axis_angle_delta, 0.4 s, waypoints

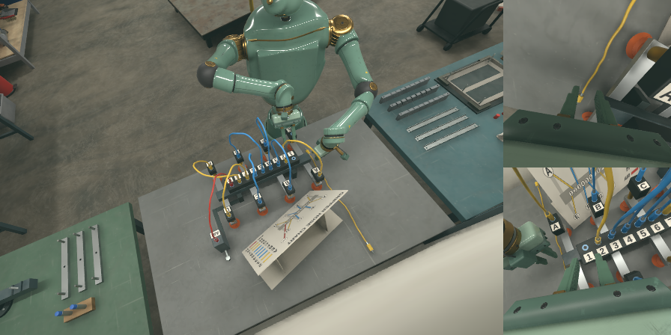R 499 -45 205, 55 7 -83, 12 -99 0, 30. L 531 94 90, -17 -10 -98, 48 -88 1, 30. Base. Camera 1110 -140 1087, -49 -8 -87, 7 99 -13

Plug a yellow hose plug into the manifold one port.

right position: -0.3 0.5 0.8; rotation: -0.07 0.57 0.82 9.6
left position: -1.2 0.9 1.3; rotation: -0.52 0.79 0.32 28.8
base: 0.0 0.0 0.0
